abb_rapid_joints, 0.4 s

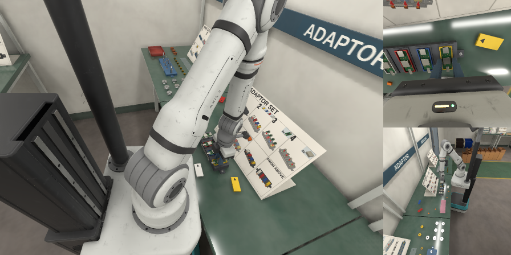R joints -42 34 141 -2 5 30, 304 218 846, 0 0 -100, 24 -97 0, 25. Torso joints 555. Base. Camera 91 -209 1480, 12 70 -70, 99 -10 7
MoveAbsJ [-41.9,34.2,140.6,-1.6,5.2,29.8], vmax, fine, tool0;
g_MoveTo 24.5;
Set_torso [555.4];
Set_base [0.0,0.0,0.0];

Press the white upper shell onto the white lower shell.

MoveAbsJ [-41.9,31.6,140.9,-1.1,7.5,29.4], vmax, fine, tool0;
